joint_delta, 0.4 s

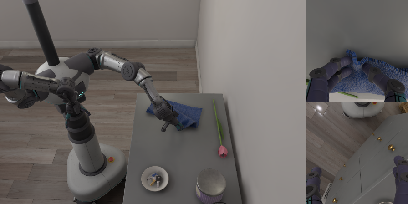R joints 156 18 46 111 -32 -67 -36, 268 -74 181, 0 0 -100, 0 100 0, 83, tips 0 -50 96, 8 49 97, -8 49 97. L joints 103 15 30 45 -69 -65 22, 483 294 14, 13 47 -88, -99 7 -11, 13, tips 0 12 96, 8 -13 97, -8 -11 96. Torso joints 251. Camera 1026 -302 1009, -54 44 -72, 67 74 -4

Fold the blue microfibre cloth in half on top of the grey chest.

R499500500499500500500500 L494499500491502500495487t500492500i500506500m500509500
